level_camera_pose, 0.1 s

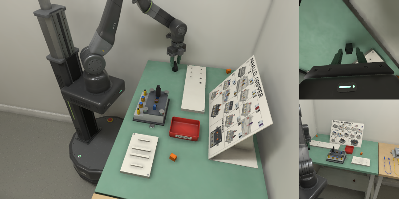R 154 719 1101, 0 100 0, 80 0 60, 42. Base. Camera 774, 0 68 73, 100 1 0
R539680525500600500580500560042 B500500500

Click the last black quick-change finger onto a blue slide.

R539685525500600500580500560042
